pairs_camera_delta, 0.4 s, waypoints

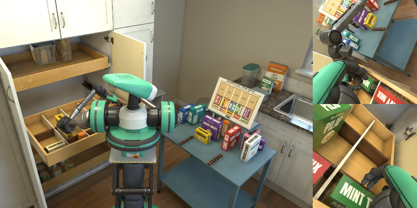R -222 76 2124, -3 85 52, -67 -40 62, 60, tips 16 8 125, 24 83 126, 6 83 125, -10 40 66, -22 39 59. L -329 32 1942, -9 74 67, -97 9 -22, 61, tips 15 -9 125, 23 -85 126, 7 -85 126, -10 -40 66, -21 -39 59. Base. Camera 2153, 4 -86 -50

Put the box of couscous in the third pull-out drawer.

R: position x=+43 y=-33 z=-44 rotation rx=+1.9 ry=-5.3 rz=-4.4 grip=-2 thumb thumb_x=-1 thumb_y=+2 thumb_z=+0 index index_x=+0 index_y=+0 index_z=+0 middle middle_x=+0 middle_y=+0 middle_z=+0 ring ring_x=+0 ring_y=+0 ring_z=+0 little little_x=+0 little_y=+0 little_z=+0 | L: position x=+6 y=-8 z=+15 rotation rx=-1.2 ry=-11.7 rz=-9.3 grip=-1 thumb thumb_x=+0 thumb_y=+0 thumb_z=+0 index index_x=+0 index_y=+0 index_z=+0 middle middle_x=+0 middle_y=-1 middle_z=+0 ring ring_x=+0 ring_y=+0 ring_z=+0 little little_x=+0 little_y=+1 little_z=+1 | base forward=+0 left=+0 turn_left=+0.0
